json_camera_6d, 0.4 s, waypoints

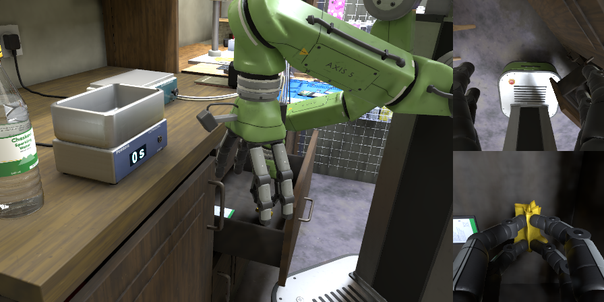R 118 150 1076, -4 91 40, 95 17 -28, 1, tips 18 -8 147, 18 9 147, -18 8 147, -18 -7 148. L 37 59 564, -4 92 40, -44 -37 81, 126, tips 18 74 147, 18 -74 147, -18 -74 147, -18 74 147. Camera 1022, 5 -92 -40
{"right": {"position": [0.118, 0.150, 1.076], "rotation": [0.320, -0.369, 0.873, 0.946, 0.167, -0.276], "gripper": 0.001, "thumb": [0.018, -0.008, 0.147], "index": [0.018, 0.009, 0.147], "middle": [-0.018, 0.008, 0.147], "ring": [-0.018, -0.007, 0.148]}, "left": {"position": [0.037, 0.059, 0.564], "rotation": [-0.896, 0.140, -0.422, -0.443, -0.374, 0.815], "gripper": 0.126, "thumb": [0.018, 0.074, 0.147], "index": [0.018, -0.074, 0.147], "middle": [-0.018, -0.074, 0.147], "ring": [-0.018, 0.074, 0.147]}}

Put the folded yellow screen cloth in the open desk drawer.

{"right": {"position": [0.103, 0.165, 1.078], "rotation": [0.320, -0.361, 0.876, 0.946, 0.168, -0.276], "gripper": 0.000, "thumb": [0.018, 0.007, 0.140], "index": [0.018, -0.012, 0.136], "middle": [-0.018, -0.014, 0.135], "ring": [-0.018, 0.016, 0.135]}, "left": {"position": [0.037, 0.060, 0.565], "rotation": [-0.896, 0.140, -0.422, -0.443, -0.375, 0.815], "gripper": 0.126, "thumb": [0.018, 0.074, 0.147], "index": [0.018, -0.074, 0.147], "middle": [-0.018, -0.074, 0.147], "ring": [-0.018, 0.074, 0.147]}}
